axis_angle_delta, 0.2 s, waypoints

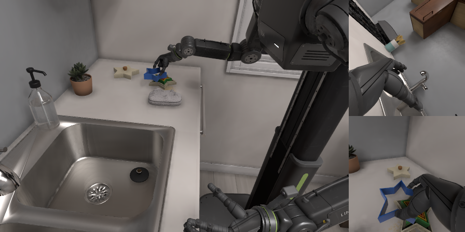R 470 -385 997, 46 27 -84, 50 -87 0, 39, tips 12 5 104, 13 75 106, 5 38 52, -8 35 47, -18 34 43. L 346 409 1072, 84 -52 17, -52 -85 -3, 81, tips 13 10 103, 18 -89 104, 3 -89 105, -11 -90 102, -24 -88 86. Base. Camera 427 674 1472, -4 -82 -58, -100 2 5

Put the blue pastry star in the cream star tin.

right position: -3.3 -3.6 -0.8; rotation: -0.14 0.11 -0.98 0.4; gripper: 2.4; thumb: 0.1 1.5 -0.1; index: 0.1 -1.6 0.0; middle: 0.0 0.0 0.0; ring: -0.1 0.1 0.0; little: 0.0 0.1 0.0
left position: 0.0 0.0 0.0
base: 0.0 0.0 0.0
